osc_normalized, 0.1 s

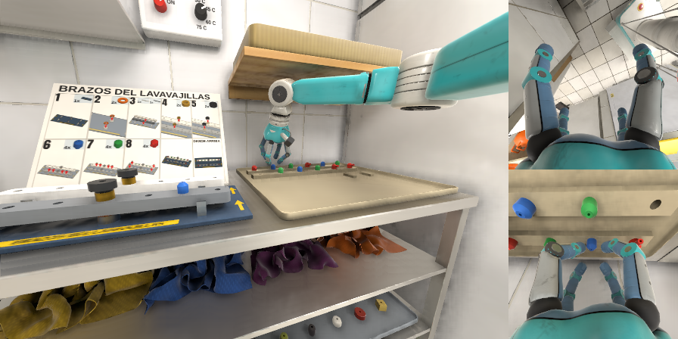R 601 -436 54, 36 -15 -92, 84 47 26, 34, tips 0 -24 123, 24 0 123, 0 24 123, -24 0 123. L 295 341 127, 0 0 -100, 0 -100 0, 126, tips 0 73 123, 73 0 123, 0 -73 123, -73 0 123. Base. Head -34 12. Camera 155 -53 136, 81 -55 -20, -56 -83 0

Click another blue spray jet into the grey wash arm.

[0.003, -0.006, -0.003, 0.013, 0.010, -0.001, 0.46, 0.000, 0.000, 0.000, 0.000, 0.000, 0.000, 0.000, 0.000, 0.000, 0.000, 0.000, 0.000, 0.000, 0.000, 0.000, 0.000, 0.000, 0.000, -1.00, 0.000, 0.000, 0.000, 0.000, 0.000, 0.000, 0.000, 0.000, 0.000, 0.000, 0.000, 0.000, 0.000, 0.000, 0.000, 0.000, 0.000]
